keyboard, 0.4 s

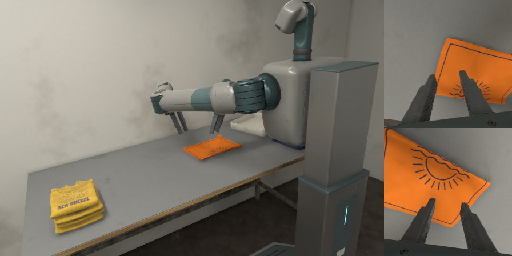R 85 532 1393, -32 94 6, -59 -15 -79, 47. L -94 540 1447, 32 91 -26, 56 3 82, 43. Base. Camera 665, -3 34 94, 100 8 0

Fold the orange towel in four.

R> a31 s30 i1 e8 l3 x3 L> d3 r2 i3 e9 j2
